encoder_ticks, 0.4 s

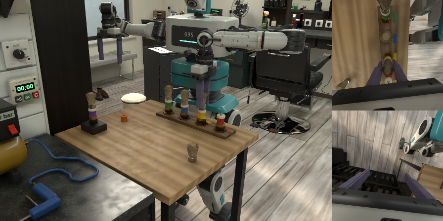R joints 115 100 -85 129 -74 115 -148, 256 -422 180, 0 0 -100, 0 100 0, 128. L joints 104 56 -97 126 99 -89 162, 359 212 104, 0 0 -100, -100 -4 0, 37. Torso joints 356. Base. Camera 1379 803 542, -74 -56 -37, -61 80 0
3353,3187,1077,3517,1205,3356,368,128,3234,2682,941,3480,3176,1034,3886,37,356,0,0,2048

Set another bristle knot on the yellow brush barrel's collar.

3353,3186,1077,3517,1205,3355,368,128,3228,2683,938,3481,3169,1038,3886,30,356,0,0,2048
